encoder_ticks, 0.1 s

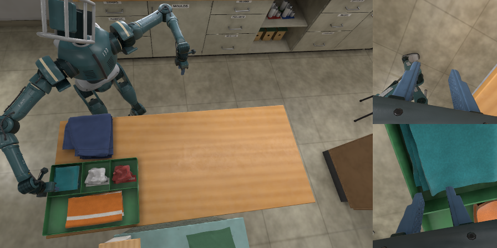R joints 78 72 -97 61 -82 71 21, 444 -589 63, 2 3 -100, 55 84 4, 34. L joints 97 100 -97 121 -91 90 -88, 307 447 175, 1 0 -100, 94 -34 1, 44. Torso joints 412. Base. Camera 938 -159 1323, -25 30 -92, 64 76 8
2936,2865,944,2740,1114,2858,2285,34,3157,3180,940,3421,1012,3075,1043,44,412,0,0,2048

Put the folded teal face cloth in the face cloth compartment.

2927,2860,943,2734,1118,2848,2284,34,3157,3180,940,3421,1012,3075,1043,44,412,0,0,2048
